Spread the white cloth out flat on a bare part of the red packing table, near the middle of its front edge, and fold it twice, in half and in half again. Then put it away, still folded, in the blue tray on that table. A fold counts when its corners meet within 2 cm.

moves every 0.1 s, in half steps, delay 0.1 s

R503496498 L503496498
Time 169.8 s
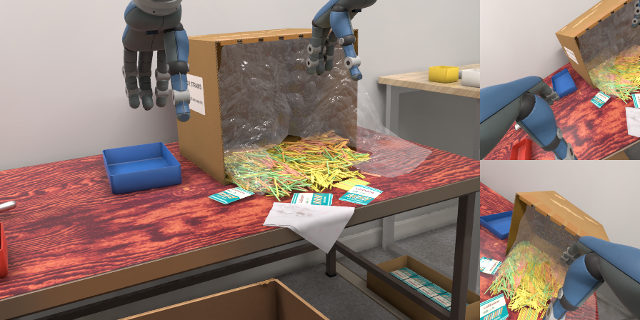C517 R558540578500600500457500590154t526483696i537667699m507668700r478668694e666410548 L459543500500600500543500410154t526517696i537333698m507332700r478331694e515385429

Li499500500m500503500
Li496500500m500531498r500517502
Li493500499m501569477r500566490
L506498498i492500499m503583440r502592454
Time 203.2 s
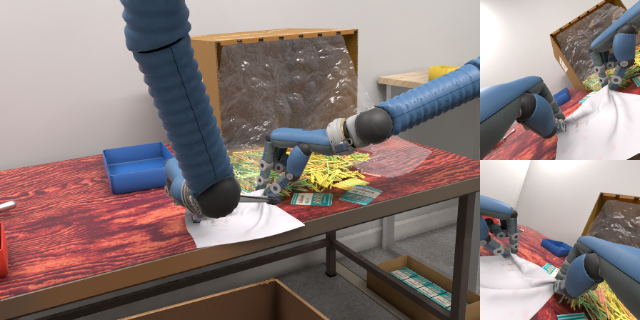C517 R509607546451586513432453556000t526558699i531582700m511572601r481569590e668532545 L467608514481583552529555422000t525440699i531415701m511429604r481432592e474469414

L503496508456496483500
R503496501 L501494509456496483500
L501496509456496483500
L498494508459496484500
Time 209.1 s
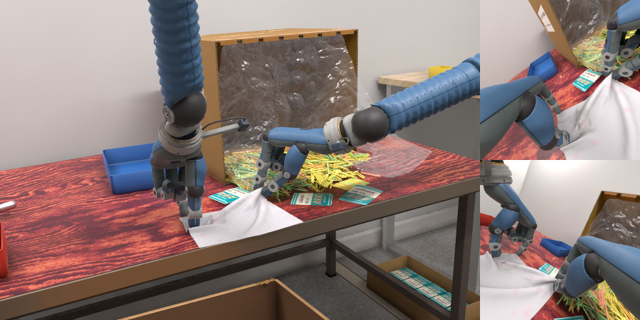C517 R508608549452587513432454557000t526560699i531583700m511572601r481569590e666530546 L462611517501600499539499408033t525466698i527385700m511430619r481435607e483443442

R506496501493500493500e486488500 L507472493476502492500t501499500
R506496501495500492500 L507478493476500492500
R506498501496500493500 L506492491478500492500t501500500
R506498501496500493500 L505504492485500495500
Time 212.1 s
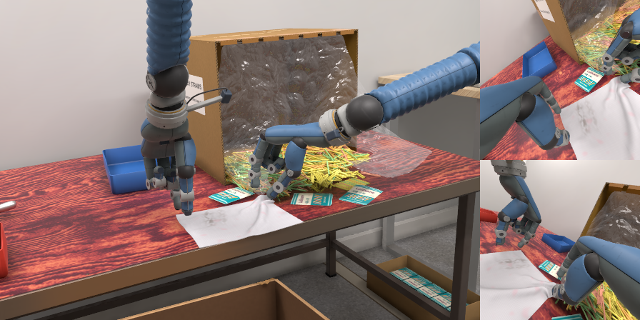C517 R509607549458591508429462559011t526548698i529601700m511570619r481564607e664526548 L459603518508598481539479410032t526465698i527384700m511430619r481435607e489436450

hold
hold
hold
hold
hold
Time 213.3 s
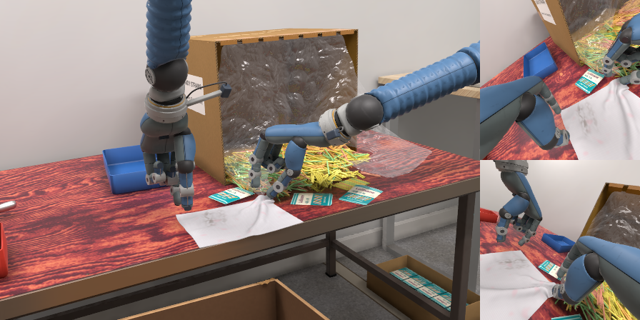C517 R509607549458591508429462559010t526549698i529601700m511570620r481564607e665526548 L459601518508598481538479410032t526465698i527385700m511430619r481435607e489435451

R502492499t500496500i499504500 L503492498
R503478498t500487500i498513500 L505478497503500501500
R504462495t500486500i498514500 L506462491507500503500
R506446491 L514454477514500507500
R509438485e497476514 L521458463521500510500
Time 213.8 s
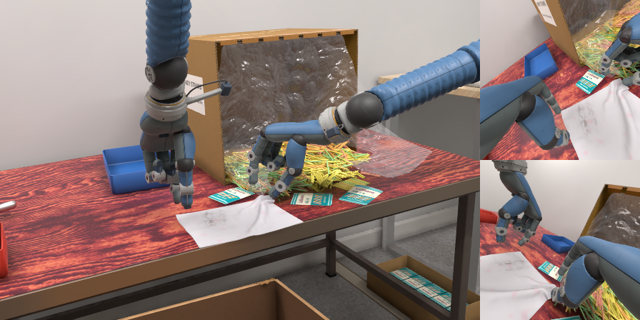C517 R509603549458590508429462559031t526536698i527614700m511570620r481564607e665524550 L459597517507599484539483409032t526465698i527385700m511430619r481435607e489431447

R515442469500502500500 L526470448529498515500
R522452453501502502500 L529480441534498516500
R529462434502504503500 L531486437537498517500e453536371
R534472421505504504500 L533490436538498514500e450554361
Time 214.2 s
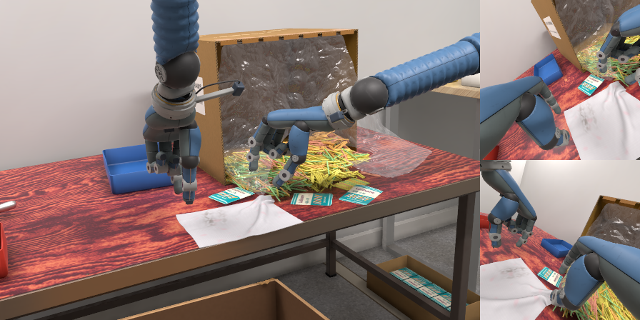C517 R511594542457590509430461560032t526535698i527615700m511570620r481564607e667522552 L462593510497600503540504409032t526465698i527385700m511430619r481435607e485428432

R540480410505504504500 L534490435538498514500e454566356
R542484406505504504500 L535492439538498514500e460578357
R540486410 L534492445535498513500
R535488418502502503500e495528477 L528492451532498513500
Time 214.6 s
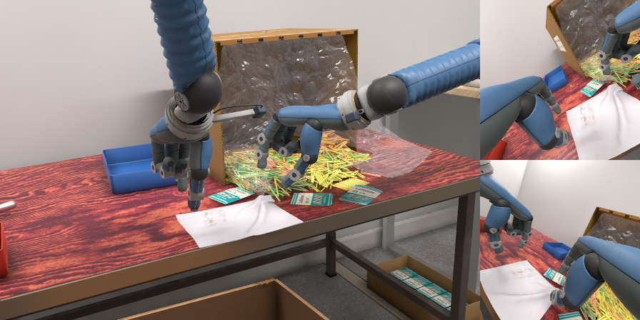C517 R517591530455588512433457561032t526535698i527615700m511570620r481564607e668527550 L466592502489597522540524412032t526465698i527385700m511430619r481435607e478438409

R529490431501502502500e491524479 L523494459525498510500
R525494446e491522479 L518496469520500506500
R516494466500502500500e490510485 L511496481512500504500
Re491504489
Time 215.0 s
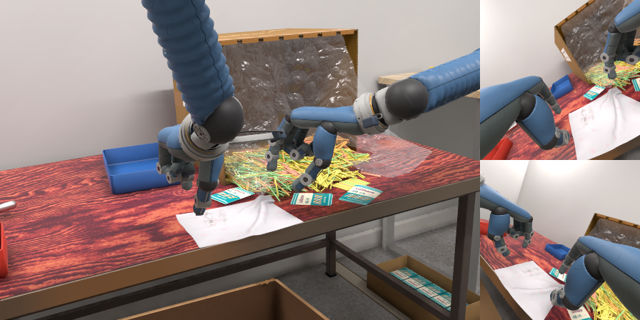C517 R521590519454588514434456561032t526535698i527615700m511570620r481564607e668530547 L469591496483592536539540417032t526465698i527385700m511430619r481435607e477447395

hold
R503498498
hold
hold
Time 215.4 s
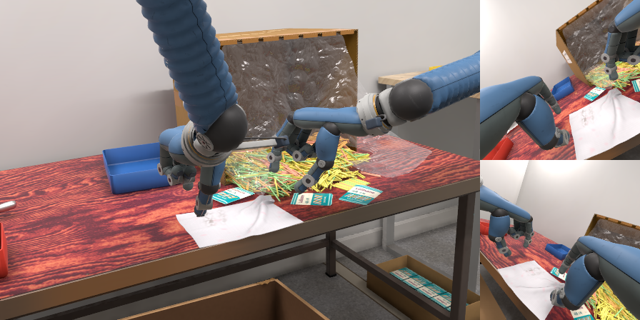C517 R521590518454588514435456561032t526535698i527615700m511570620r481564607e668531547 L469591496482591537539541417032t526465698i527385700m511430619r481435607e476448395

R493500514502500499500 L503498501503500501500
R481508534501500497500 L505500504
R467516559501500494500e478484500 L503502505504500502500
R457520578500502493500e473480498 L504504507504500502500
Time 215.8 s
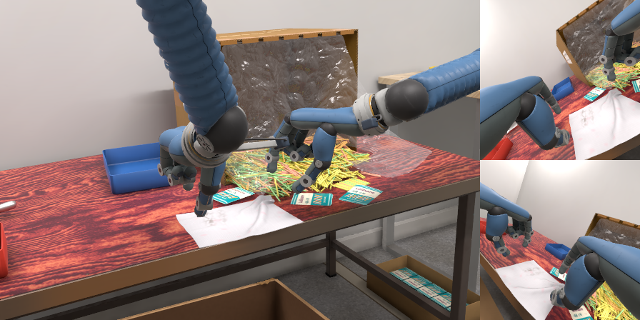C517 R518592524456589514433457561032t526535698i527615700m511570620r481564607e666529547 L469592496482591538538542418032t526465698i527385700m511430619r481435607e476449394

R449524590500502493500e468478495 L504504507507500503500
R444524598500502493500e460474490 L504504507
R444522598500502493500e455476486 L503502505507500503500
R450522592500504496500 L503502505
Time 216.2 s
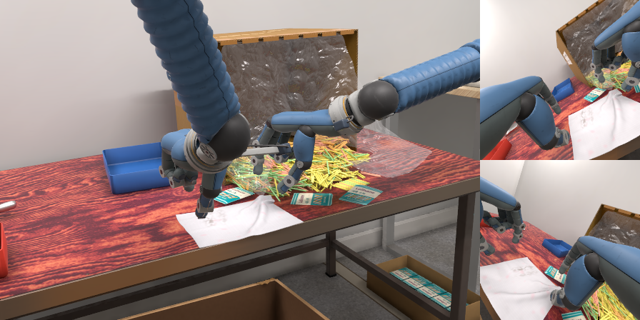C517 R510597538461591514432461562032t526535698i527615700m511570620r481564607e661525546 L469593498481589540538545419032t526465698i527385700m511430619r481435607e476453393

R461520575501504497500 L503502505506500501500
R471520559 L506502506504500502500
R482524538 L504502507505500504500
R492530524 L504502507505500504500
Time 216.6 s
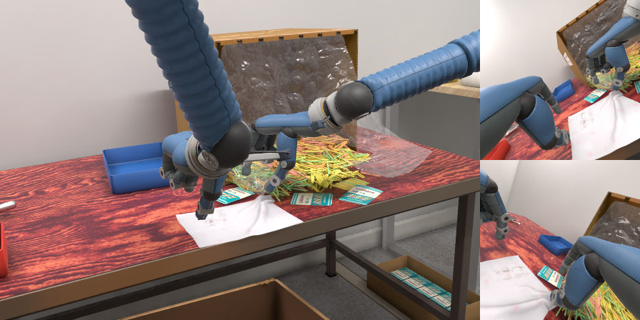C517 R504602549463592514432463563032t526535698i527615700m511570620r481564607e656522545 L470594499479588543537548420032t526465698i527385700m511430619r481435607e475457393

R497536514 L503502505506500501500
R500536507501500502500e486522471 L505502504506502501500
R502526503e489518476
R502510503e491512482
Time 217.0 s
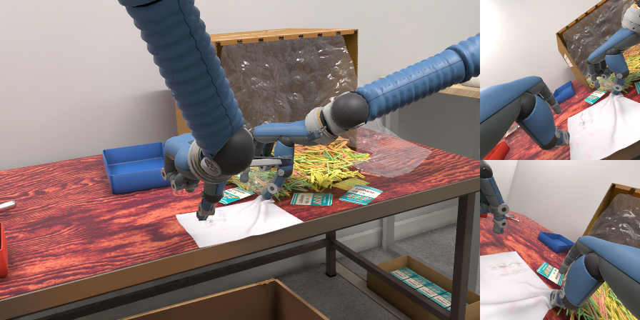C517 R503607551463592515432463563032t526535698i527615700m511570620r481564607e655525542 L470595501479586546536550422032t526465698i527385700m511430619r481435607e475460393

R501502509 L503496501500500500500
R500502514
R497502521
R499502524
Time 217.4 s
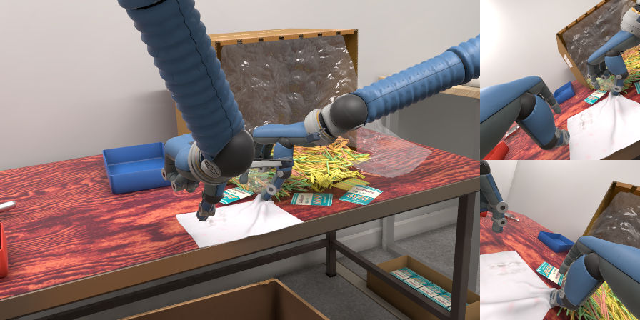C517 R502607552463592514432463563032t527535698i527615700m511570620r481564607e655525542 L470595501479587545537550421032t526465698i527385700m511430619r481435607e475460394

R500502519
R502498511
R505480504t498498501
R508460495
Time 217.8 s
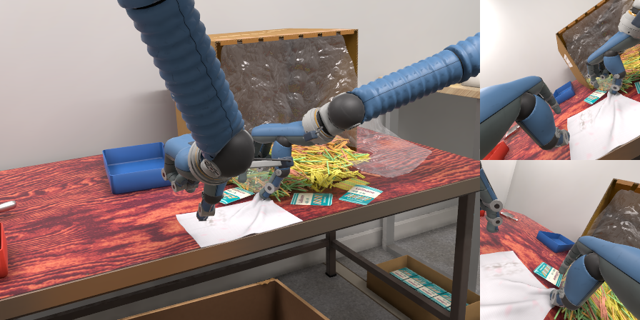C517 R502607554463592514432463563033t526534698i527615700m511570620r481564607e655524542 L470595501479587545537550421032t526465698i527385700m511430619r481435607e475460394

R517452468505500504500e508498509
R529456434506500506500t500501500e514512503
R540468400508500509500e519530493 L502494496
R547474381511500510500e516538485
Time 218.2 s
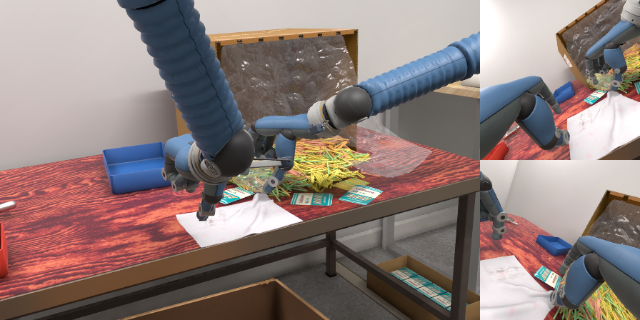C517 R506600544459590518434458562033t526534699i527615700m511570620r481564607e659525545 L470595501479587545537550421032t526465698i527385700m511430619r481435607e475460393

R548480379511500510500e513540480
R545484385508500509500e506536477
R539486406507500507500e502530477
R530490426505500504500e499522479
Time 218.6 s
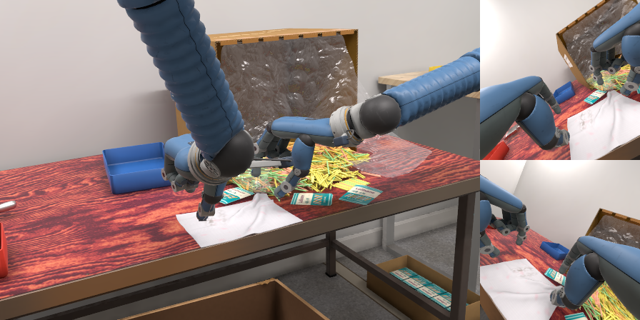C517 R513597527454586523437450560033t526534699i527615700m511570620r481564607e662531542 L470595500479587545537550421032t526465698i527385700m511430619r481435607e475460393

R520492454
R510496475500498500500
hold
hold
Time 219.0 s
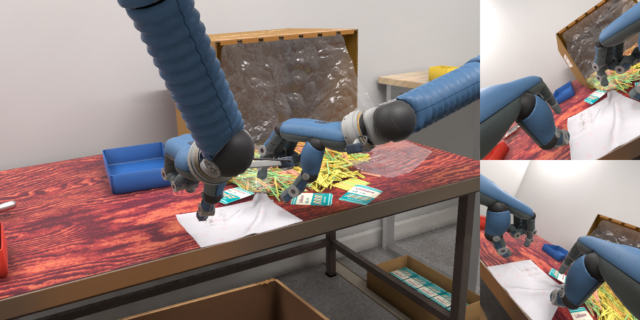C517 R514597523454585524437450559033t526534699i527615700m511570620r481564607e662533541 L470595501479587545537550421032t526465698i527385700m511430619r481435607e475460393

R503496498
R504496500500500500500
hold
hold
R502496499
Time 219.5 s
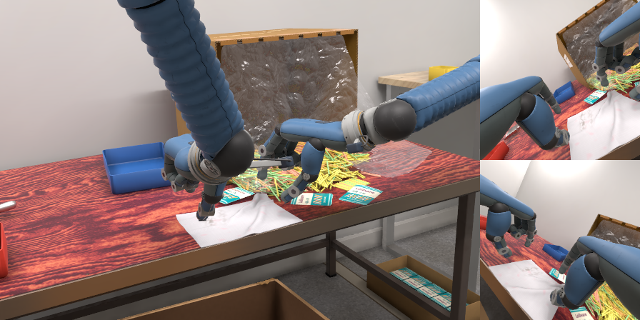C517 R514597523454586523437450559033t526534699i527615700m511570620r481564607e662533541 L470595500479587545537550421032t526465698i527385700m511430619r481435607e475460393

hold
R502504499 L504504502
R502520499 L507520507
R503534498 L508536512
R502538499 L509542511
R503536501 L507542507
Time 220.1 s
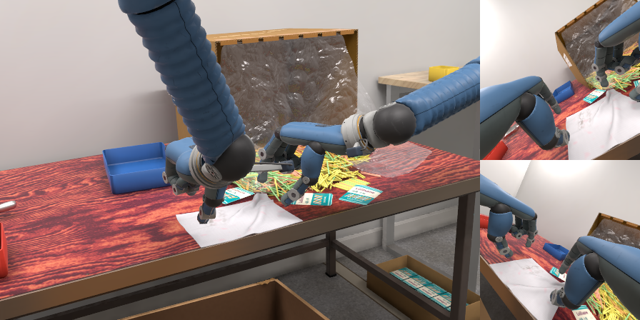C517 R514601523454586523437450559033t526534699i527615700m511570620r481564607e662534539 L470599502479587545537550421032t526465698i527385700m511430619r481435607e474463399

R502534499e497518481 L507538503
R503528498 L504530500
hold
R508504490 L506504491
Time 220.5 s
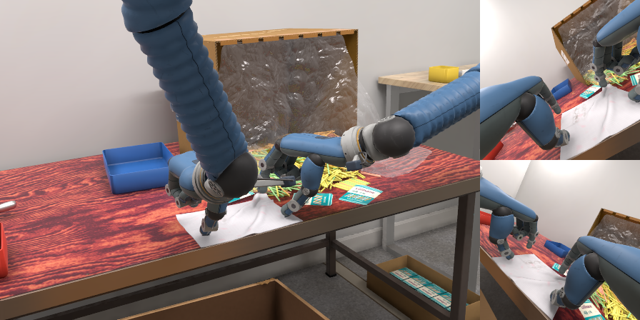C517 R514606523454586523437450559031t526536698i527615700m511570620r481564607e662537537 L471606503479587545537550422032t526465698i527385700m511430619r481435607e474467405

R516502477t501498500 L510500475
R524502463 L514498460t501502500e502506473
R527500454t501496500 L518498450e503508460
R525498458t501494500 L517498456t500504501e500508467
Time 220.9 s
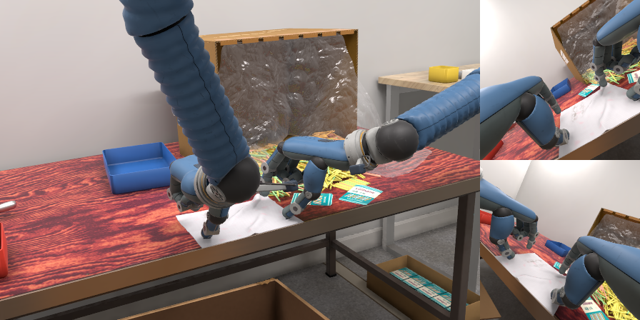C517 R516607519454586523437450559029t526538698i527615700m511570620r481564607e663538537 L472607499479587545537550421030t527463698i527385700m511430619r481435607e474468400

L512498471
R512490482t500494501 L509488480501500502500t500504501
R511474484503500501500e496502498 L509472480503500501500t500505500
R522466464506500506500e500510493 L520466461508500505500
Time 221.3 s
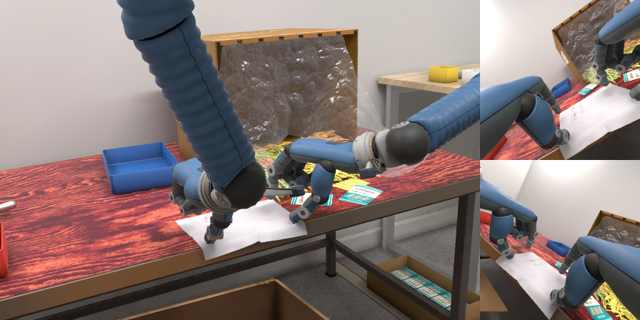C517 R519606514454585524437449559034t527533698i527615700m511570620r481564607e663539536 L474605494478586546536551422033t527466698i527385700m511430619r481435607e474468395

R535472437514500515500t500499500e504526476 L534470435517500508500t500501500
R543490422517500520500t500502500e505538463 L539488420524500511500t500498500
R537510431517500520500e502542456 L534508428524500511500e500556512
R528522448515500516500t500502500e501538457 L525522446523500509500
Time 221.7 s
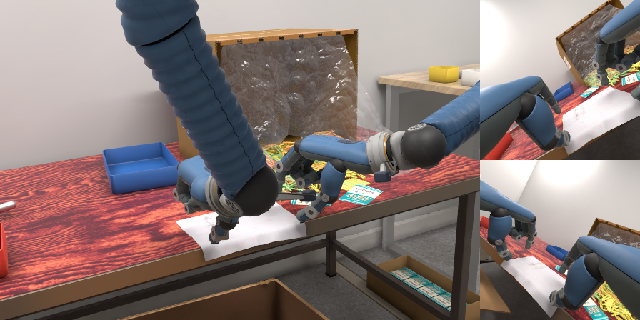C517 R524603504446579530442439554034t527533698i527615700m511570620r481564607e665544532 L478602483474580554534560428033t527466698i527385700m511430619r481435607e476472386

R522528464514500515500 L519530464519502507500
R519534474513500513500 L518536472517500508500
R515542479511500514500 L515542479515500509500
R512550485511500514500 L514550484515500509500
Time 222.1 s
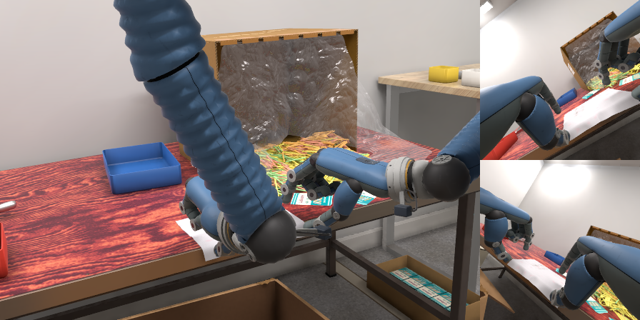C517 R526608500440571537447431549033t527534698i527615700m511570620r481564607e665549526 L480607478470572563530569435033t527466698i527385700m511430619r481435607e475483397

R510556489511500514500 L510558489514500507500
R504550502509500511500 L505554504513500506500
R495540522508500509500e494514473 L495542522510500505500
R486524540e494502487 L486524540
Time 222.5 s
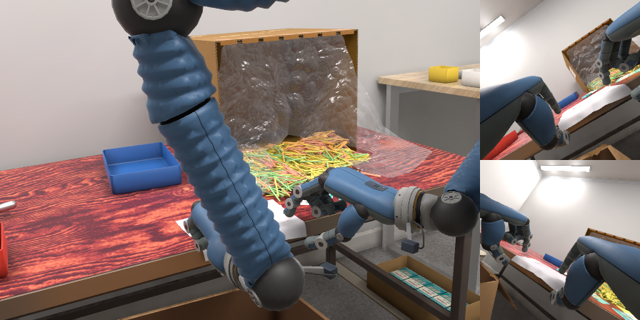C517 R526616500435564541453424544033t527534698i527615700m511570620r481564607e665553520 L481616479468565570527576442033t527466698i527385700m511430619r481435607e478498407

R479512549e493494500 L479510549
R483500540 L482500542
R490496525
R499486510 L497486509
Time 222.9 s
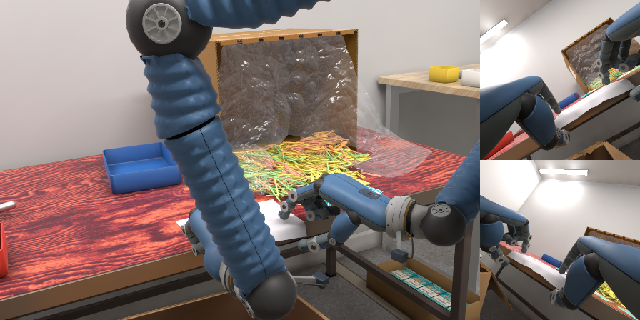C517 R523618507435563541453423544033t527534698i527615700m511570620r481564607e664552521 L478618485468564570527577442033t527466698i527385700m511430619r481435607e479500411

R501472502 L501472502
R502460499 L502460499
R502454499 L502454499e491466475
R503454501 L503452498e491464468
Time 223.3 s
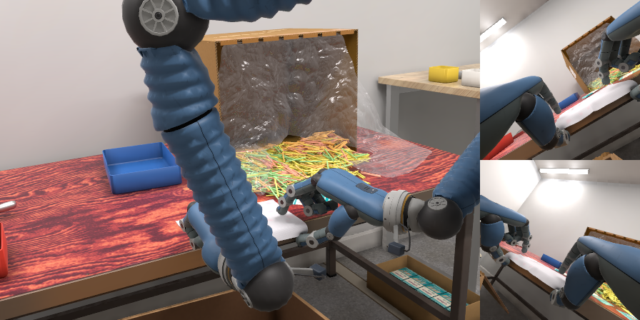C517 R523614507435564541453423544033t527534698i527615700m511570620r481564607e664550523 L477614486468564569527576442033t527466698i527385700m511430619r481435607e477495409

R503454501 L502452499
R502464499 L502462499
hold
R502490499
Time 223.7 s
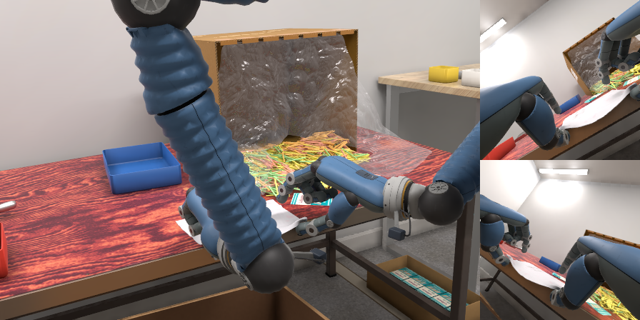C517 R523608507435564541453424544033t527534698i527615700m511570620r481564607e664548526 L477607486467565569527576441033t527466698i527385700m511430619r481435607e476490404

hold
hold
hold
R503496498t500506500i501494500 L503496498t500494500i501506500
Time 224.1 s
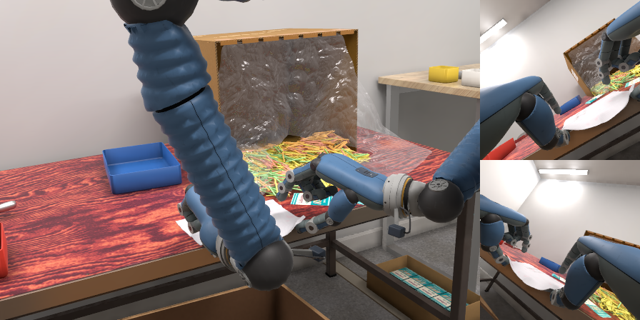C517 R523608507435564541453423544033t527534698i527615700m511570620r481564607e664548526 L477607486468564569527577442033t527466698i527385700m511430619r481435607e476490404

R505498497 L503498498
R505500497t500506500i501494500 L505500497t500494500i501506500
R505502497t499505500i500494500 L505500497t500495500i501506500
R505502497t499505500i500494500 L504500495t499496500i500506500
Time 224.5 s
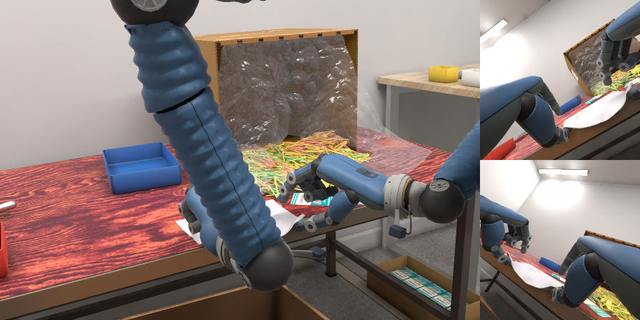C517 R524608507435564541453423544020t526542698i528607700m511570620r481564607e664548526 L478608486468564569527577442020t527458698i528393700m511430619r481435607e476490404

Rt500505500i501494500 L504500495t500495500i500506500
R505500497t500505500i501494500 L504500495t500495500i500506500
R505500497t500505500i500494500 L504500495t500495500i501506500
R505502497t500505500i500494500 L502500496t500495500i501506500
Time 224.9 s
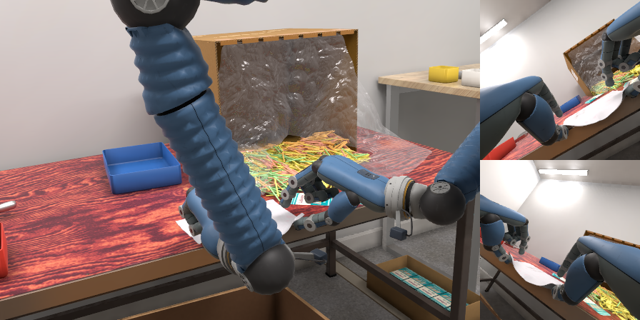C517 R524609507435564541453423544010t527549698i529599700m511570620r481564607e664548526 L478608485468564569527577442011t527452698i529401700m511430619r481435607e476491404

R505502497t500506500i501494500 L502500496t500495500i501506500
R505502497t500506500i501494500 L503500498t500495500i501506500
R505500497t500506500i501494500 L505502497t499495500i500506500
R505500497t500506500i501494500 Lt499495500i500506500
